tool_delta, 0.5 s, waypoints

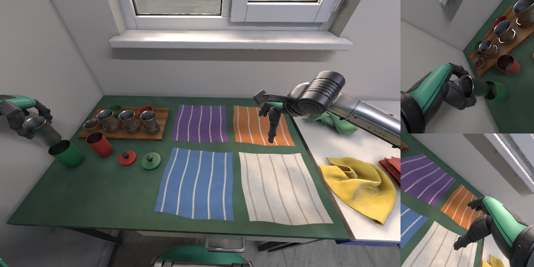R 216 367 357, 0 100 0, 4 0 100, 96, tips 15 -12 123, 21 106 124, 4 106 125, -13 107 122, -28 104 102. L -496 340 326, -24 97 0, -3 -1 -100, 48, tips 15 -15 124, 24 -79 126, 6 -77 125, -10 -43 56, -22 -42 51. Base. Camera 1309, 0 75 66, 100 0 0

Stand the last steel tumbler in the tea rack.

R500500500500500500500 L510360522503499500485t502473494i499515497m501513497r500500500l500500500 B500500500
